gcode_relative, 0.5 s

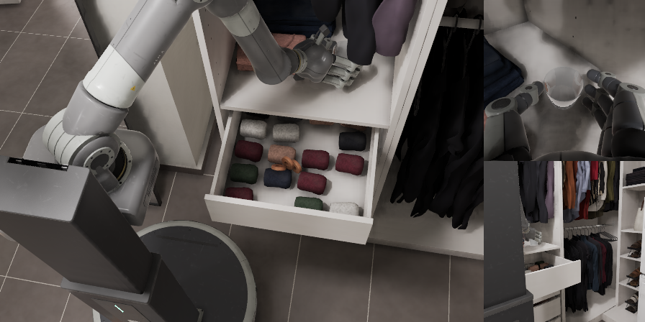R 577 -485 257, 59 -60 -54, -72 -70 0, 77, tips 0 -51 176, 30 49 178, 0 49 178, -30 49 178. Camera -393 -494 1465, 44 16 -88, 19 -98 -8

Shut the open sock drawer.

G91 G1 X-60.5 Y36.1 Z23.3 A0.5 B0.1 C2.0 S78.1
